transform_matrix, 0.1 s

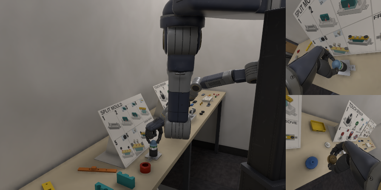R 659 -104 142, 0 0 -100, 100 5 0, 32, tips 14 23 124, 24 69 125, 6 71 125, -10 43 56, -22 42 51. L 451 166 87, 1 0 -100, -28 -96 0, 16, tips 15 -25 124, 15 -67 125, 7 -45 63, -10 -43 56, -22 -42 51. Base. Camera -525 510 580, 93 -28 -23, -28 -96 0
right matrix: -0.051 0.999 0.001 0.659 0.999 0.051 0.003 -0.104 0.003 0.001 -1.000 0.142; gripper: 0.032; thumb: 0.014 0.023 0.124; index: 0.024 0.069 0.125; middle: 0.006 0.071 0.125; ring: -0.010 0.043 0.056; little: -0.022 0.042 0.051
left matrix: 0.961 -0.276 0.005 0.451 -0.276 -0.961 0.002 0.166 0.005 -0.003 -1.000 0.087; gripper: 0.016; thumb: 0.015 -0.025 0.124; index: 0.015 -0.067 0.125; middle: 0.007 -0.045 0.063; ring: -0.010 -0.043 0.056; little: -0.022 -0.042 0.051
base: 0.000 0.000 0.000

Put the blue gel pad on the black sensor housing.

right matrix: -0.051 0.999 0.000 0.659 0.999 0.051 0.003 -0.105 0.003 0.000 -1.000 0.142; gripper: 0.017; thumb: 0.015 0.039 0.120; index: 0.023 0.059 0.123; middle: 0.006 0.063 0.123; ring: -0.011 0.042 0.056; little: -0.021 0.042 0.051
left matrix: 0.961 -0.276 0.004 0.450 -0.276 -0.961 0.000 0.166 0.003 -0.001 -1.000 0.086; gripper: 0.029; thumb: 0.015 -0.016 0.124; index: 0.015 -0.077 0.125; middle: 0.007 -0.045 0.069; ring: -0.010 -0.040 0.059; little: -0.021 -0.039 0.054
